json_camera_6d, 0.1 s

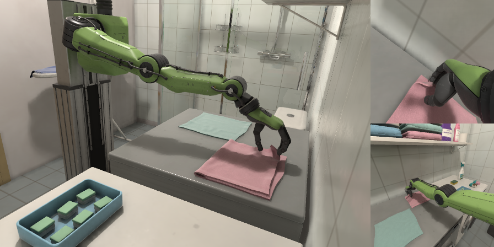R 268 77 776, 9 95 30, 92 4 -39, 42, tips 15 18 124, 21 75 126, 4 75 125, -13 75 121. Camera 1220, 5 -94 -35
{"arm": {"position": [0.268, 0.077, 0.776], "rotation": [0.387, -0.307, 0.870, 0.918, 0.038, -0.395], "gripper": 0.042, "thumb": [0.015, 0.018, 0.124], "index": [0.021, 0.075, 0.126], "middle": [0.004, 0.075, 0.125], "ring": [-0.013, 0.075, 0.121]}}

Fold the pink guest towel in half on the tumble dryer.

{"arm": {"position": [0.269, 0.067, 0.772], "rotation": [0.386, -0.308, 0.870, 0.918, 0.038, -0.394], "gripper": 0.040, "thumb": [0.015, 0.019, 0.124], "index": [0.020, 0.074, 0.126], "middle": [0.004, 0.075, 0.125], "ring": [-0.013, 0.075, 0.121]}}
